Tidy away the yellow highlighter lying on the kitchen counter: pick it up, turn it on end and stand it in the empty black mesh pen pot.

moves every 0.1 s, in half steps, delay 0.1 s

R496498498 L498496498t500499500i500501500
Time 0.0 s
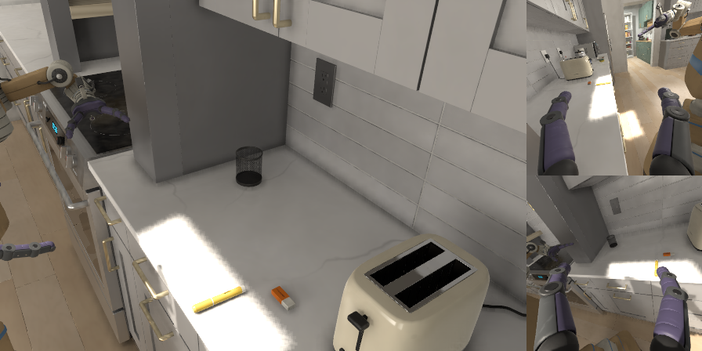C532 R405606390553524581573535442126t500426646i500574647e364616286 L392630518549508413413510452126t500575646i500426647e310623543

L505502486506502498500t500488500i500512500
L516508469516504497500i500512500
L531514450528504496500t500489500i500511500
L544520437538504494500t500493500i500511500
L553524425545506493500t500494500i500511500
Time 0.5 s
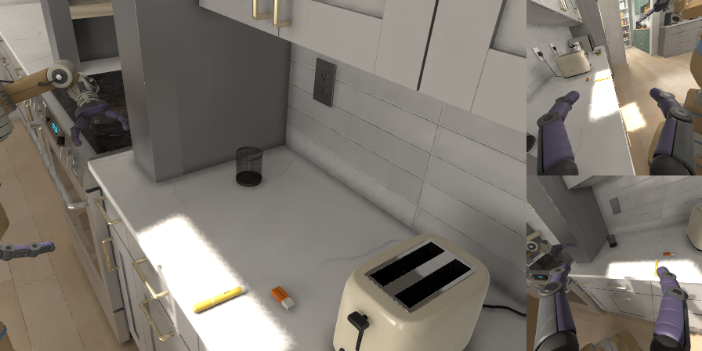C532 R405606390553525581573535442126t500426646i500574647e364616286 L399634509546523414412521458103t500560646i500441647e313626544

L557526415547508493500t500495500i500511500
L557528411549512491500t500494500i500511500
L560528409551514489500t500493500i500511500
L560528409551516489500t500492500i500511500
L558528407549520489500t500492500i500512500
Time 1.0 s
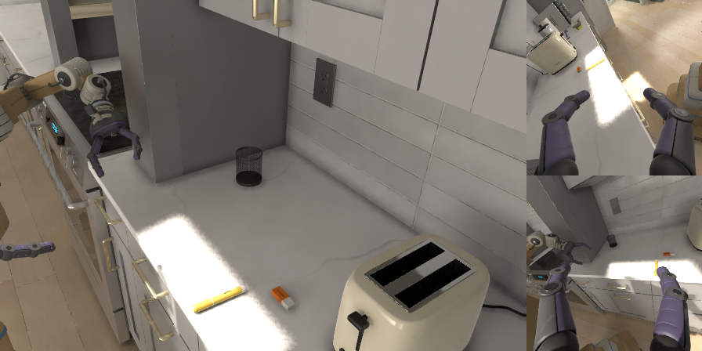C532 R405606390553525581573535442126t500426646i500574647e364616287 L415643487540555426411542483075t500550646i500458647e334619551

L560528403549524487500t500492500i500511500
L560528405549524489500t500492500i500505500
L560526405551526489500t500493500i500504500
L560526405553528487500t500489500e681426419
L558526405553530487500t500494499i500513497
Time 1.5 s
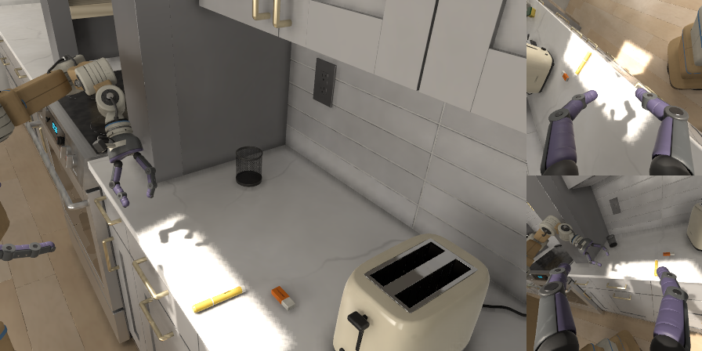C532 R405606390553525581573535442126t500426646i500574647e364616286 L431652463531580448416549525053t500537647i500468647e379602543

L556524407553530487500t500495500i500501500
L554526405551530487500t500492498i500509498
L554528405549530487500t500498500i500495501e598440332
L556530405549532485500e573446322
L556528407549532481500e547454314
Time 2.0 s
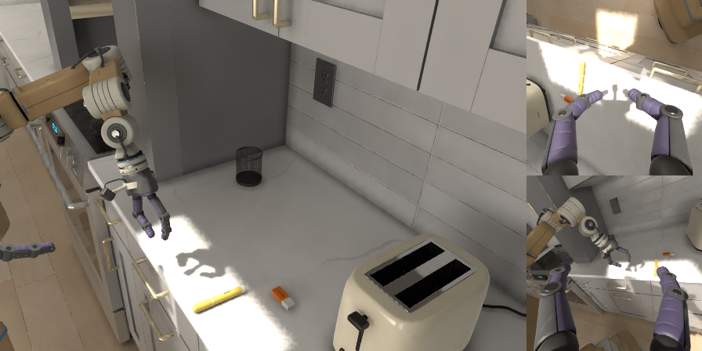C532 R405606389553525581573535442126t500426646i500574647e364616287 L447660439530593479435536567042t500530646i500472646e408586504

L551530411547532481500e525474315
L551528415545532479500e507494320
L544528427543528479500e492514335
L536526438539522480500
L527520452531518484500
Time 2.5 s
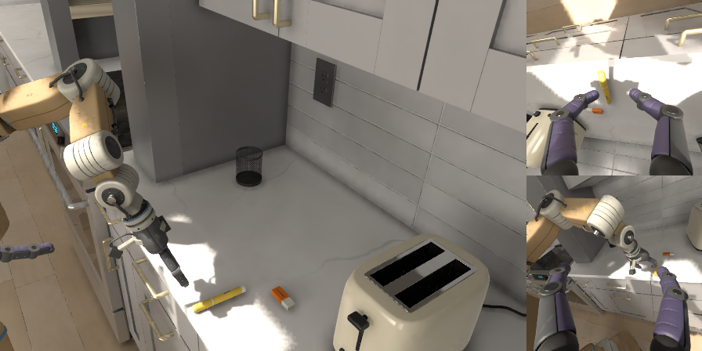C532 R405606389553524581573535442126t500426646i500574647e364616286 L460668419543590507460512591045t500531646i500469647e409585459

R498496504 L518510465525514485500
L509504481515508489500
L502500492
hold
hold
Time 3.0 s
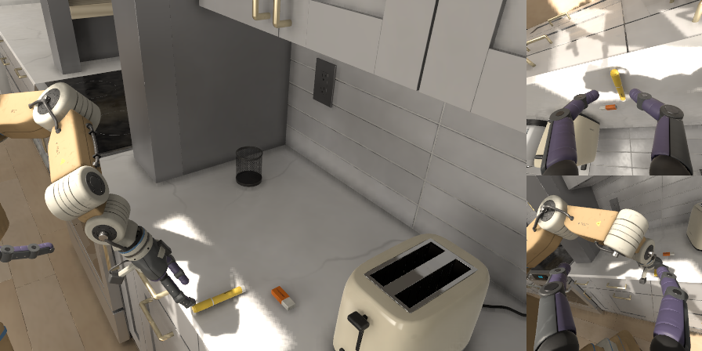C532 R405606389553524581573535442126t500426646i500574647e364615287 L463669414550586515466504594045t500531646i500469647e406589447

hold
hold
L496498504
L494496506
hold
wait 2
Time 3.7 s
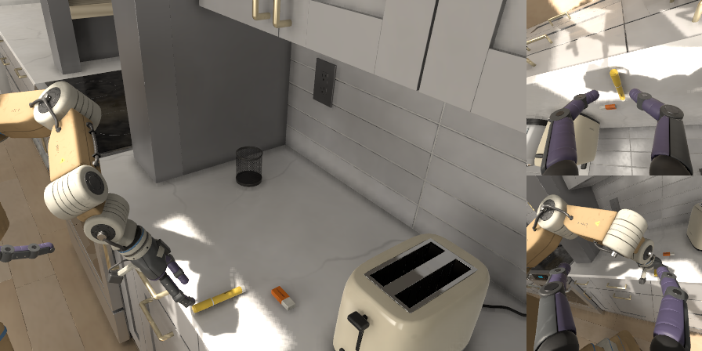C532 R405606389553524581573535442126t500426646i500574647e364616287 L462669414550586514466504594045t500531646i500469647e406588448

L504510504502498500500t500495500i500505500
L510524507504496498500
L514536507506496498500t500495500i500505500
L516542507504494498500i500504499
L514540507502496498500t500491498i500513497
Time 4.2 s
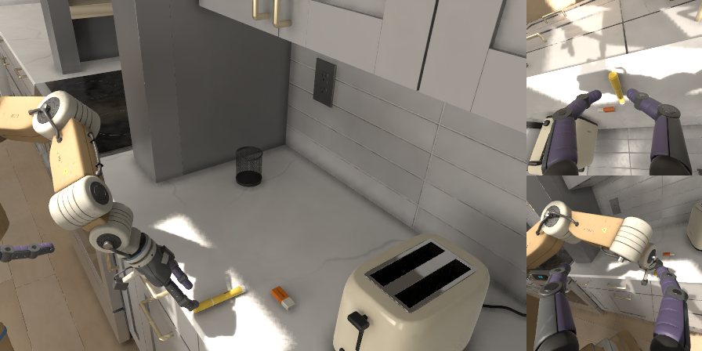C532 R405606389553524581573535442126t500426646i500574647e364616287 L465675415549585519464501593035t500526646i500474647e405596443

L512534509t500497499i500505499
L508524508t500492498i500511497
L504516506t500504501i500495502
Li500494502
L498500504
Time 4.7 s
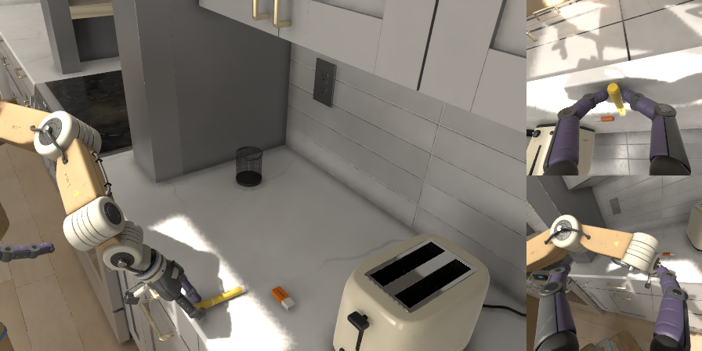C532 R405606389553524581573535442126t500426646i500574647e364615287 L468683416550584520462500593021t500520645i500482645e406601442

L498500504500500500500t500504501i500495501
Lt500504501i500496501
Li500495501
Lt500498501i500502501
Lt500497501i500503501
L496498504t500496501
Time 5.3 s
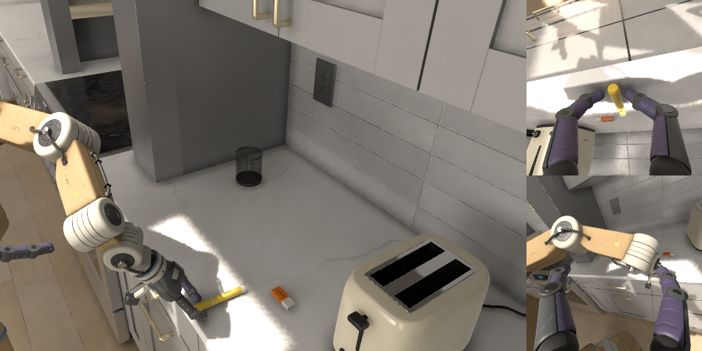C532 R405606389553524581573535442126t500426646i500574647e364616287 L468682416550584520462500593028t500523646i500478647e406601442

Lt500495500i500505500
Lt500494500i500506500
Lt500494500i500506500
Lt500494500i500506500
L498500502t500494499i500506499
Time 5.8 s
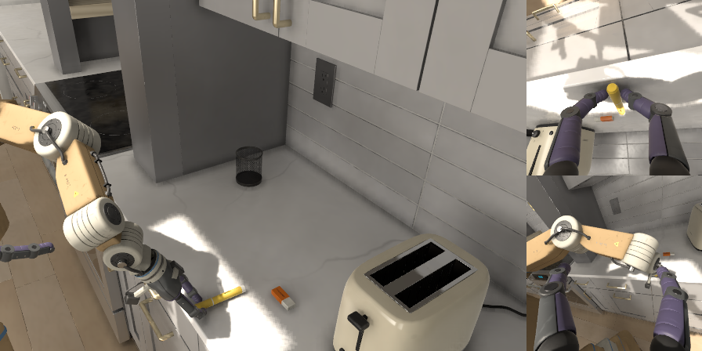C532 R405606389553524581573535442126t500426646i500574647e364616287 L468682416550584520462500593015t500517647i500485647e406601442

Lt500497499i500503499
Lt500488495i500516493
Lt500479489i500529484
Lt500473485i500537477
hold
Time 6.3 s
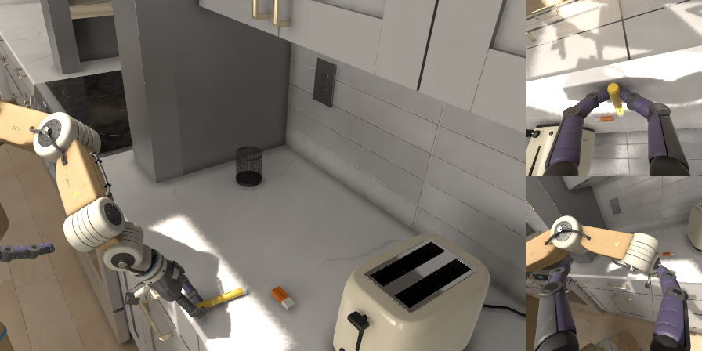C532 R405606389553524581573535442126t500426646i500574647e364616287 L468683416550584520462500593010t500514646i500487646e406601442

hold
L496496502
L496486504
L498474506t500477488i500533481
L499458512t500483492i500525487
L499450520t500489496i500517493
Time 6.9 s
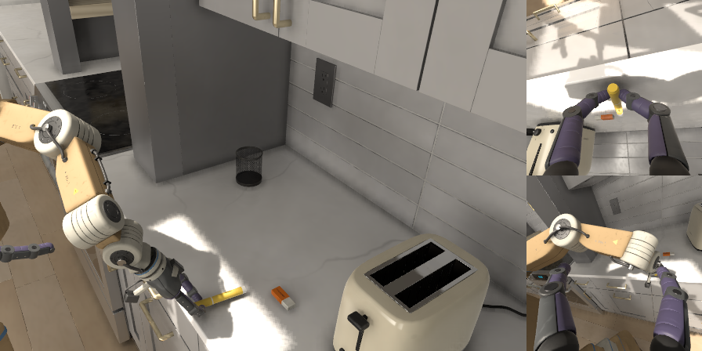C532 R405606389553524581573535442126t500426646i500574647e364616287 L468679416550584520463500593010t500514645i500487646e406598443

L500452526
L502462526t500488495
L501478518
hold
hold
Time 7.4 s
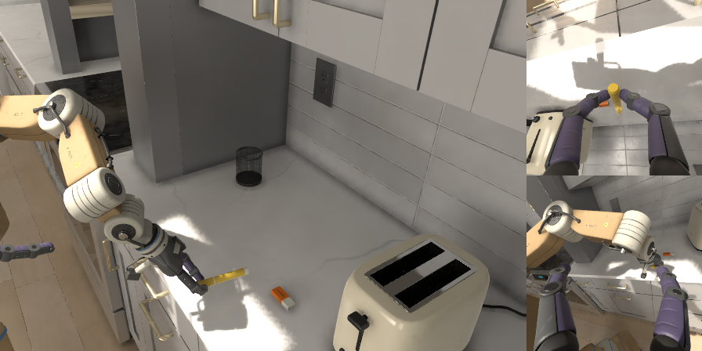C532 R405606389553524581573535442126t500426646i500574647e364616287 L469671420550584520463500593011t500515646i500487646e407592448

hold
L505496518492496496500
L510492533482494493500
L515486543473494488500
L515482547465492484500
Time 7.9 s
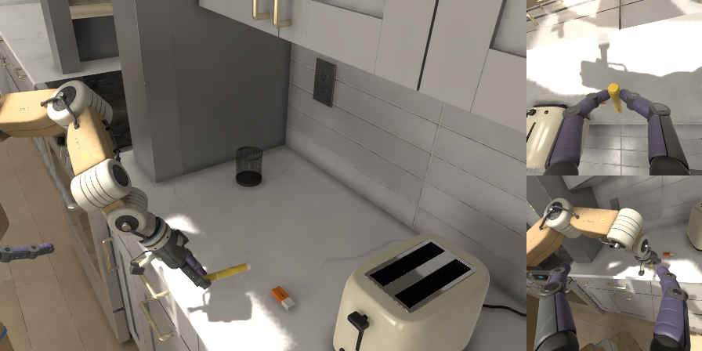C532 R405606389553524581573535442126t500426646i500574647e364615287 L471669425553584513460512591011t500515646i500487646e411589460

L517480555459488480500
L518480561455486475500
L520480565454484471500
L518480565456482469500t500484493i500521490
L514480561460480468500t500482492i500524488
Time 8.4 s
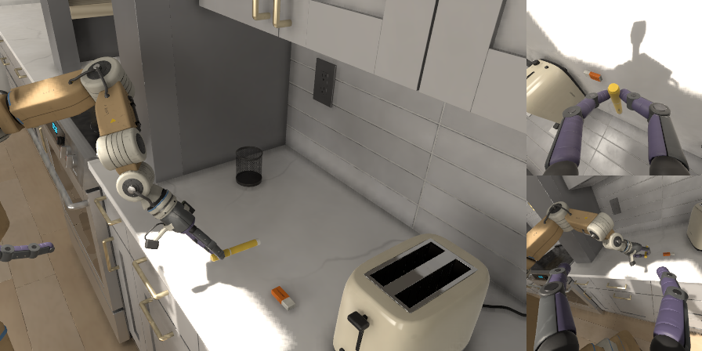C532 R405606389553524581573535442126t500426646i500574647e364616286 L477664440572569490457555572011t500515646i500487646e413590493

L513480559460476466500t500484493i500521490
L511480557464472466500t500482492i500524488
L511480557466470466500t500480490i500528485e489532547
L511480555468466466500t500477488i500531482
L509478553470464466500t500475487i500534480
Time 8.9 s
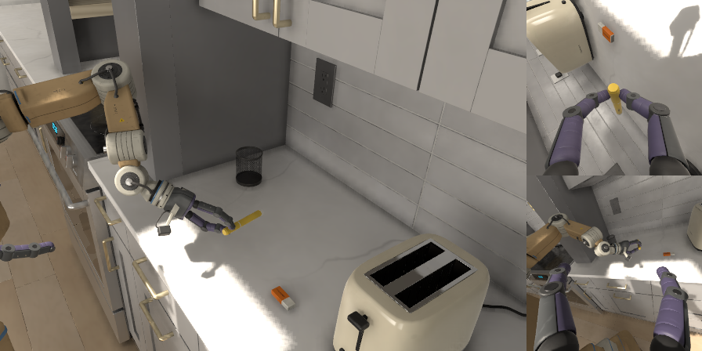C532 R405606389553524581573535442126t500426646i500574647e364616286 L481659456591541494464585538010t500514646i500487646e409598510

L509476553470462468500t500474486i500536478
L509474551472462470500
L511472553470460472500
L511470553469458474500
L509468555469458480500
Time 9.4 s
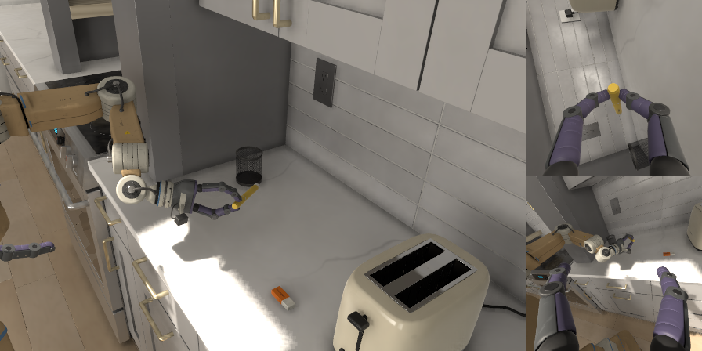C532 R405606389553525581573535442126t500426646i500574647e364616286 L485652471596519520481598501010t500514646i500487646e408613515

L509466559467456484500
L508462563465458488500
L506460564463458490500
L504456568460462492500
L503454576456464493500
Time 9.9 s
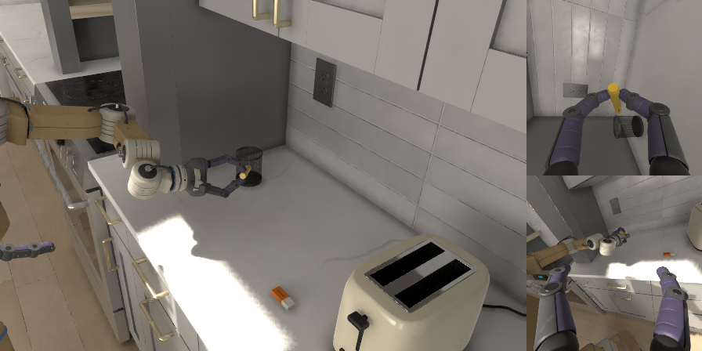C532 R405606389553525581573535442126t500426646i500574647e364616286 L487642489584522549497593463010t500514646i500487646e403629517

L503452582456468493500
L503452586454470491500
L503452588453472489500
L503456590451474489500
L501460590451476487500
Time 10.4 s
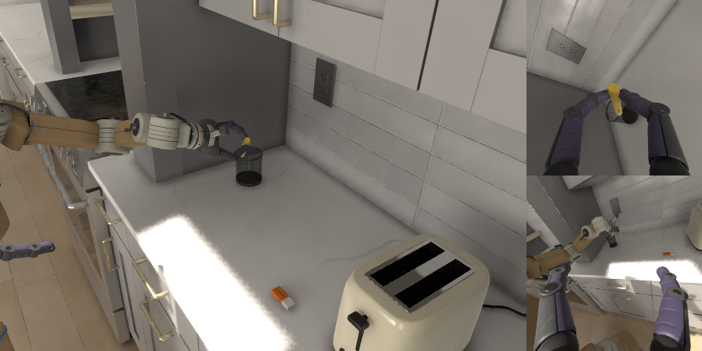C532 R405606389553525581573535442126t500426646i500574647e364616286 L488632512572541556516568429010t500514646i500487646e399639517

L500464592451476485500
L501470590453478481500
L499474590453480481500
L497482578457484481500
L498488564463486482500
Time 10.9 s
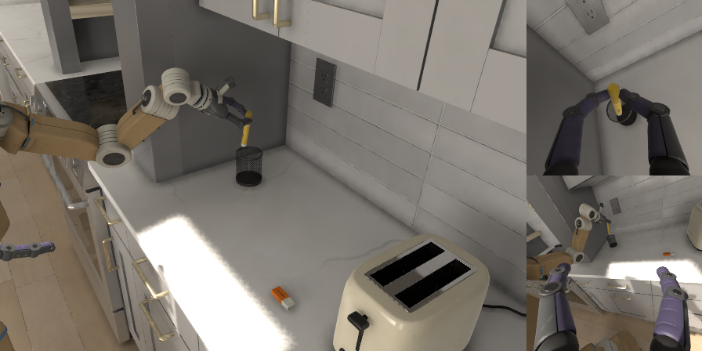C532 R405606390553525581573535442126t500426646i500574647e364616286 L489626536569555547538528412010t500514646i500487646e400642513

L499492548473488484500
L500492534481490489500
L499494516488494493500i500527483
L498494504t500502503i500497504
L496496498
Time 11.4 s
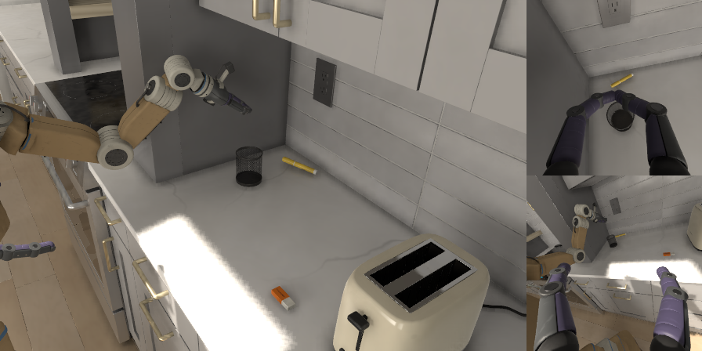C532 R405606390553525581573535442126t500426646i500574647e364616286 L489626544570557542546509412000t500507644i500496643e401641511

Lt500501502i500499503
Lt500497501i500502501
Lt500498499i500502499
Lt500501500i500499500
Lt500521503i500480503
Lt500538503i500456502
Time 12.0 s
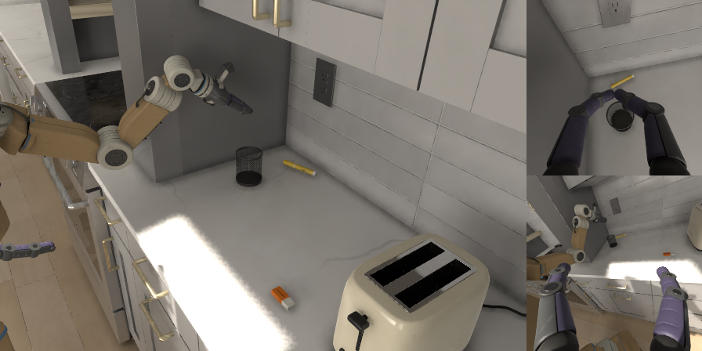C532 R405606390553525581573535442126t500426646i500574647e364616286 L489626544570557543546510412000t500510646i500493647e401642511

Lt500548499i500451500
Lt500534497i500463497
Li500480497
hold
hold
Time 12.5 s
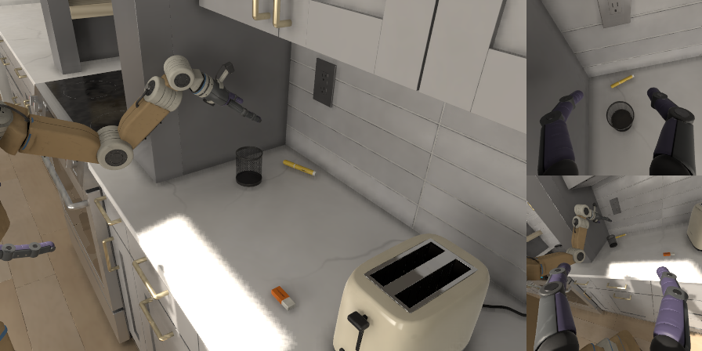C532 R405606390553525581573535442126t500426646i500574647e364616286 L489626544570557543546510412103t500561646i500441647e401642511

hold
hold
L498502500500502500500
L498512500498502502500
L498524500496504506500
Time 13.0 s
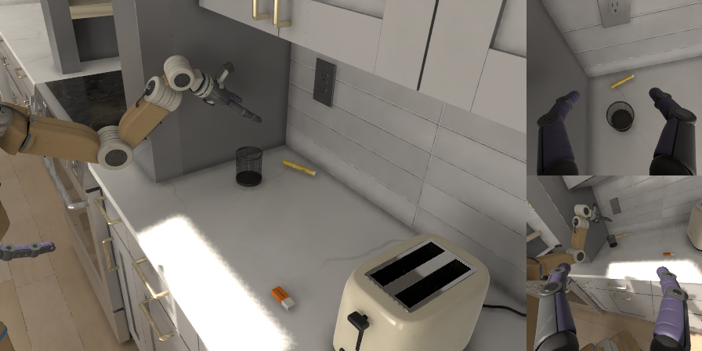C532 R405606390553525581573535442126t500426646i500574647e364616286 L489627544571557542545509411105t500561646i500439647e401642511

L498534502494504508500
L498540502492504508500
L498544502492506508500
L498544502492506508500
L498544502492506508500
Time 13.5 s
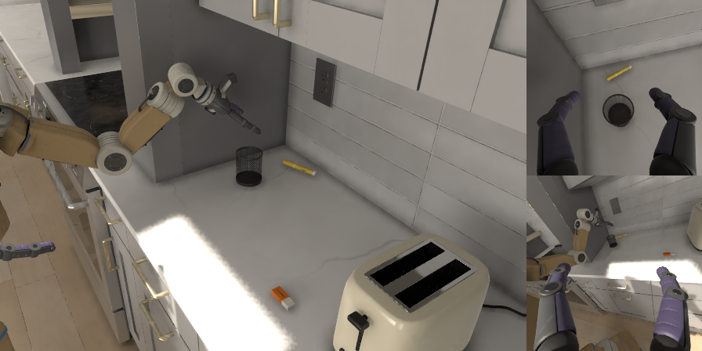C532 R405606390553525581573535442126t500426646i500574647e364616286 L490638545568564535541506409105t500561646i500439647e401645507

L498544502491504510500
L498542500491504510500
L498544500491506510500
L498544502492506508500
L498544502494504506500e498502504
